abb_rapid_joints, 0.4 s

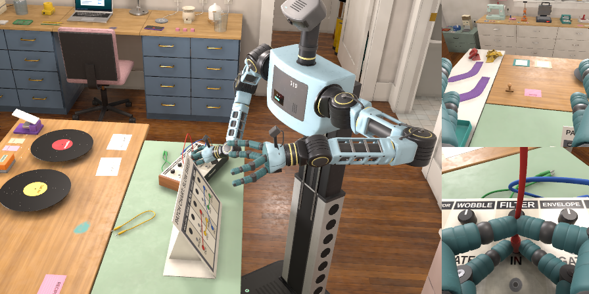R joints -24 46 -42 90 134 76 49, 258 -464 83, 50 -74 -45, -84 -55 -3, 0, tips 19 -4 109, 19 7 110, -19 11 129, -19 -10 128. L joints 74 99 -68 119 -61 15 -114, 543 331 630, 88 -45 -15, -45 -89 0, 112, tips 19 66 131, 19 -66 131, -19 -66 131, -19 66 131. Torso joints 932. Base. Camera 1134 1234 1374, -43 -72 -54, -86 50 2
T_ROB_R: MoveAbsJ [-23.9,46.3,-41.7,89.9,134.4,75.7,49.2], vmax, fine, tool0;
T_ROB_R: g_MoveTo 0.0;
T_ROB_R: Set_thumb [18.6,-4.4,109.3];
T_ROB_R: Set_index [18.6,6.7,109.9];
T_ROB_R: Set_middle [-18.6,10.7,128.5];
T_ROB_R: Set_ring [-18.6,-9.8,128.4];
T_ROB_L: MoveAbsJ [74.4,99.0,-67.5,119.4,-60.8,14.9,-113.6], vmax, fine, tool0;
T_ROB_L: g_MoveTo 111.7;
T_ROB_L: Set_thumb [18.6,66.1,131.1];
T_ROB_L: Set_index [18.6,-66.1,131.0];
T_ROB_L: Set_middle [-18.6,-66.1,131.0];
T_ROB_L: Set_ring [-18.6,66.1,131.0];
Set_torso [931.7];
Set_base [0.0,0.0,0.0];

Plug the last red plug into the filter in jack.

T_ROB_R: MoveAbsJ [-24.2,46.7,-41.5,90.7,134.6,76.0,49.0], vmax, fine, tool0;
T_ROB_R: Set_thumb [18.6,6.0,100.7];
T_ROB_R: Set_index [18.6,-9.0,96.0];
T_ROB_R: Set_middle [-18.6,2.5,125.3];
T_ROB_R: Set_ring [-18.6,-1.5,125.0];
T_ROB_L: MoveAbsJ [74.5,99.0,-67.6,119.4,-60.7,14.9,-113.7], vmax, fine, tool0;
